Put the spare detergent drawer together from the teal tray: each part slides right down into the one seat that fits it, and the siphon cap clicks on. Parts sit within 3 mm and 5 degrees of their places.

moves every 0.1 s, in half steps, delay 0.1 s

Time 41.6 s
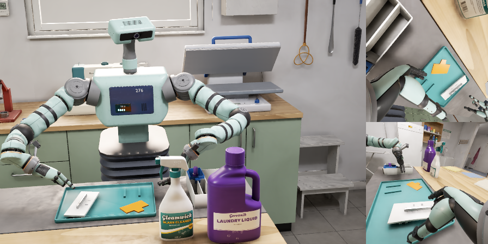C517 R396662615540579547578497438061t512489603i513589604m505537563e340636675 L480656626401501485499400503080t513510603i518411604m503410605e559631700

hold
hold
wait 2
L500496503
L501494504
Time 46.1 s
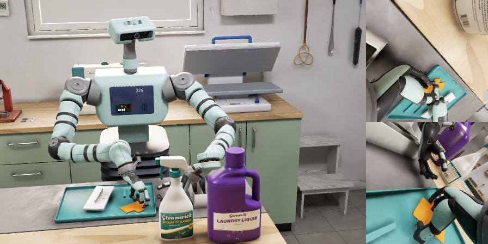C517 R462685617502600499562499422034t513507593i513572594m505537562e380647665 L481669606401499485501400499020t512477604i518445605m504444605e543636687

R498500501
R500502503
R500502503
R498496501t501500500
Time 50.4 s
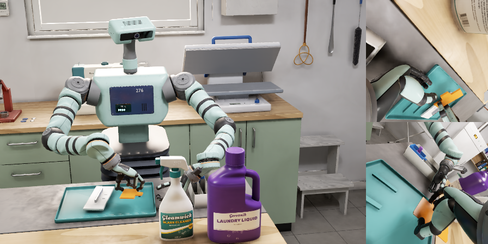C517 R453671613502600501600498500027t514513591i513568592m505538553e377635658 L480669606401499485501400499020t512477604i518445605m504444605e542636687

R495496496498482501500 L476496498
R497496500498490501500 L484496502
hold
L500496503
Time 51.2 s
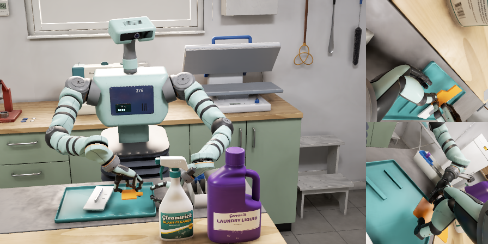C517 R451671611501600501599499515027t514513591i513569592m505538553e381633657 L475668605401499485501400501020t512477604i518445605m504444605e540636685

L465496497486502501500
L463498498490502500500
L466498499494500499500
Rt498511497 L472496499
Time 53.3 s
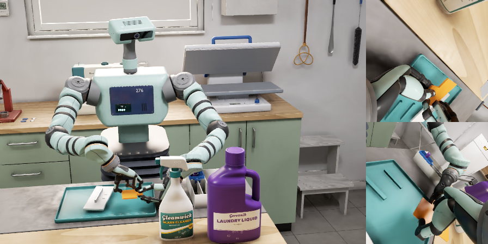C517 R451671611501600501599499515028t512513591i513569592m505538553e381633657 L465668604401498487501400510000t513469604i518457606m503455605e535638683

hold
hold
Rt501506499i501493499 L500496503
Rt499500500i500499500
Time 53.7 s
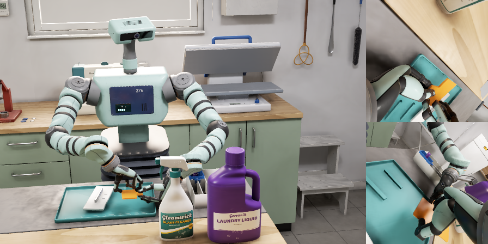C517 R451671612501600501599499515028t512513591i513568592m505538553e381633657 L465668604401498487501400510000t513468604i518457606m503455605e535638683

Rt499499500i500501500
Rt499498500i500502501
Rt500497501i500503502
Rt501494504i500505505m500499502
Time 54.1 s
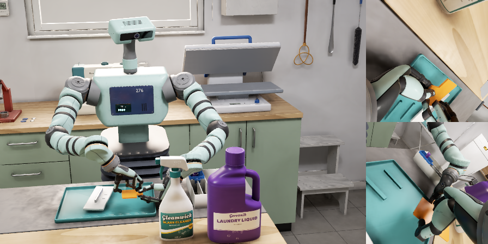C517 R451671611501600501599499515030t512511591i513570592m505538553e381633657 L465668604401498487501400510000t512468604i517457606m503455605e535638683

Ri500503503m500500505
Rm500500505
Rm500500505
Rt500499500m500500504
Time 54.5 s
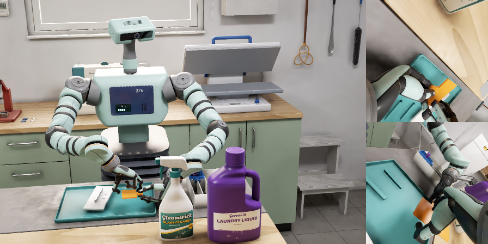C517 R451671611501600501599499515037t513506595i513573596m505537558e381633657 L465668604401498487501400510000t512468604i517457606m503455605e535638683

Rm500499504
hold
hold
hold
R498484501
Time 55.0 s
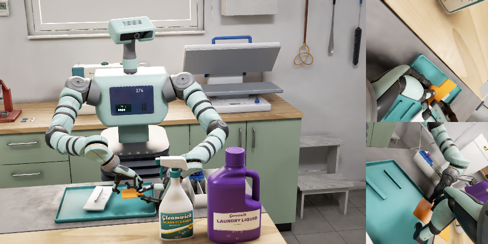C517 R451671611501600501599499515037t512505595i513573596m505536562e381633657 L465668604401498487501400510000t512468604i517457606m503455605e535638683

R497462500
R497440502496496501500
R496426505487492500500
R499436508477486500500 L505494504496504495500
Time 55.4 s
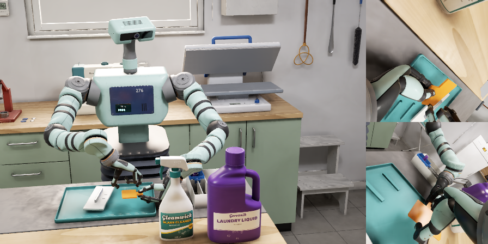C517 R451664611501600499599499516037t512505595i513573596m505536562e380630655 L465668604401498487501400510000t512468604i517457606m503455605e535638683

R497468510470480501500 L515488506493510488500
R496490511466476501500 L527480509488516479500
R496496511464476503500 L541472514482522471500
R496496511461476502500 L549464515479528466500
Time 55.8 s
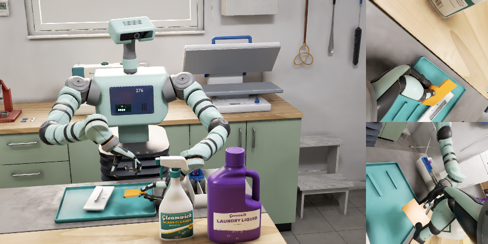C517 R450656612502597478596504529037t512505595i513573596m505536562e375629655 L469667605400506494493401515000t512468604i517457606m503455605e537635683

R496498511461476502500 L555460518479532463500
R495498509463476501500 L556458520478532462500
R495498509463476501500 L554456521475534461500
R495498509461476502500 L556458523475534461500
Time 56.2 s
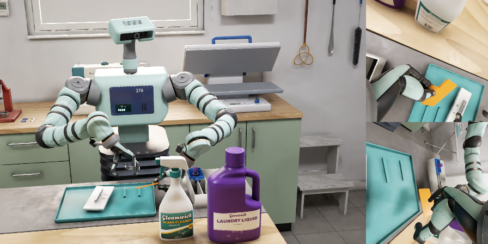C517 R450656612508587451589516543037t512505595i513573596m505536562e370633658 L480660609406533512472410535000t512468604i517457606m503455605e544625683

R496498508464476503500 L558458523475532461500
R496498508468480502500 L561460523475532461500
R496500508476484501500 L562462525476534463500
R496498505483490501500e497518510 L564464526476534463500
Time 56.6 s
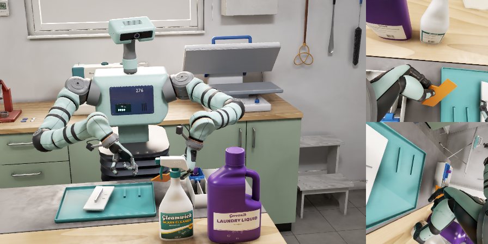C517 R449656612517571432580530551037t512505595i513573596m505536562e366638661 L493652614425562523460430559000t512468604i517457606m503455605e552615686

R498498501493496501500 L564468526475534461500
L564474526475532461500
L567480527473532462500
L567488531475532464500
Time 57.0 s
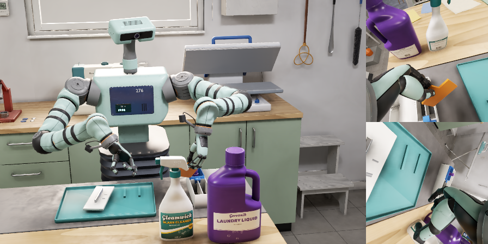C517 R449656612520566428578535553037t512505595i513573596m505536562e366640663 L508647620453585524461455580000t512468604i517457606m503455605e560609693

R498496504 L567498534475532464500
L566506532473530465500
L563514529474528467500
L554516524478522472500
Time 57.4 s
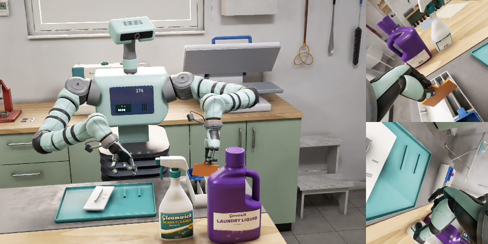C517 R449656612520566428578535553037t512505595i513573596m505536562e365640663 L524647627483598512473483595000t512468604i517457606m503455605e569608706

L539516520484516479500
L521510514491510489500
L508502507498504494500
hold
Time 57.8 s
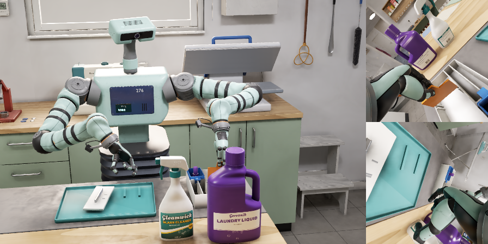C517 R449656612520566428578535553037t512505595i513573596m505536562e366640663 L533651631500600501484499599000t512468604i517457606m503455605e573608716

hold
hold
L497502502496496498500
L495506504492492499500
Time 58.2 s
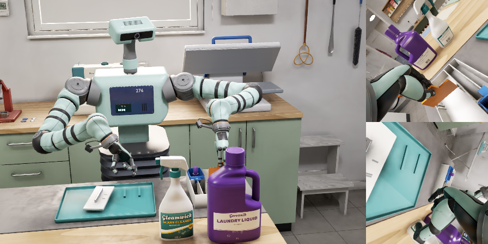C517 R449656612520566428578535553037t512505595i513573596m505536562e366640663 L534651631501600501485499599000t512468604i517457606m503455605e573608716

L494508502490492497500
L496508501490494497500
L497508502494496499500
L497508502
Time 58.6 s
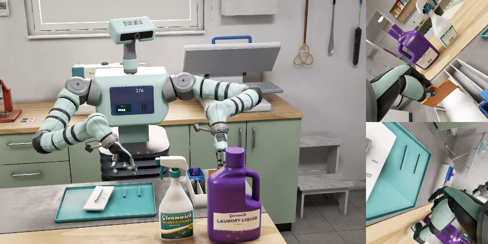C517 R449656612520566428578535553037t512505595i513573596m505536562e366640663 L533654631503600495480506598000t512468604i517457606m503455605e573610716

L497506502
L497508502
L497508502
L498508501
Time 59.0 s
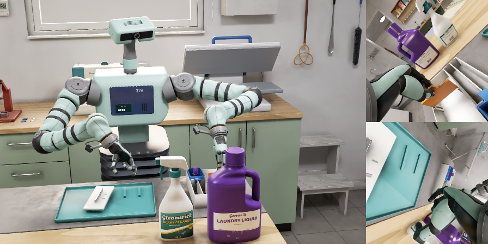C517 R449656612520566428578535553037t512505595i513573596m505536562e366640663 L533656631503600494479506598000t512468604i517457606m503455605e573611717

L500508503
hold
hold
hold
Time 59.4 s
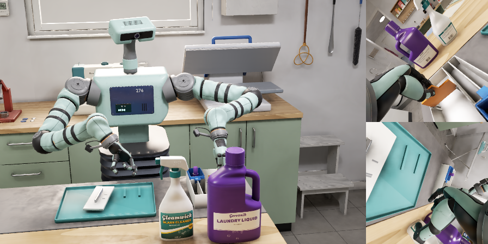C517 R449656612520566428578535553037t512505595i513573596m505536562e366640663 L533658631503600494479506598000t512468604i517457606m503455605e573613717

L498506501
L498518501
L498520501499500498500
L497520502
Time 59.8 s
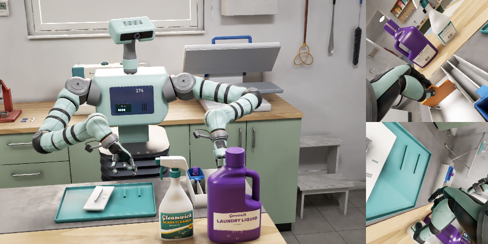C517 R449656612520566428578535553037t512505595i513573596m505536562e366640663 L533660631503600494479506598000t512468604i517457606m503455605e573614717

L497520502
L498520501
L498514501
L498508501
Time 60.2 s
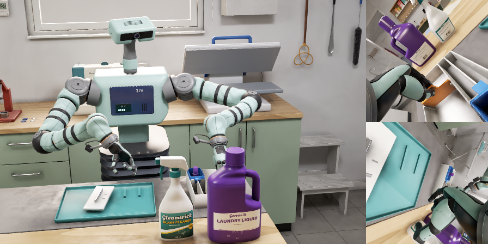C517 R449656612520566428578535553037t512505595i513573596m505536562e366640663 L533666631503600494479507598000t512468604i517457606m503455605e572617717

L498504501
hold
hold
Lt500492498i500506498m500502499
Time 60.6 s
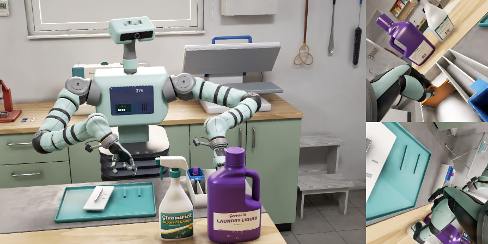C517 R449656612520566428578535553037t512505595i513573596m505536562e366640663 L533667631503600494479507598000t512469604i518457606m503455605e572618717

Lt500497499i500502499m500501499
L497496502t500501500i500499500m500499500
L497492502t500501500m500499500
L498478504t500502500i500498500m500498500
L500462503t500502500i500498500m500497500
L498448501t501505500i500493500m500494500
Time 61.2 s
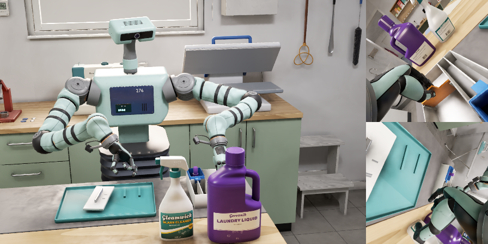C517 R449656612520566428578535553037t512505595i513573596m505536562e366640663 L533665631503600494479507598004t512471605i518455606m503453605e572617717

L498440501t501508500i500488500m500491500
L498448501t501506500i500490500
L498462501
L498478501
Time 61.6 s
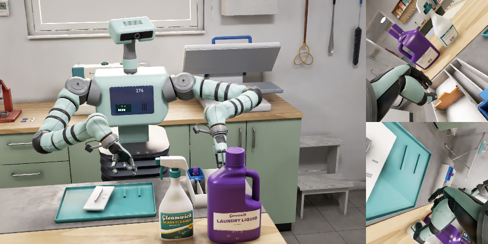C517 R449656612520566428578535553037t512505595i513573596m505536562e366640663 L533654631503600494479507598020t513477605i518444606m503445605e573611717

hold
hold
hold
B499497500
B497487500
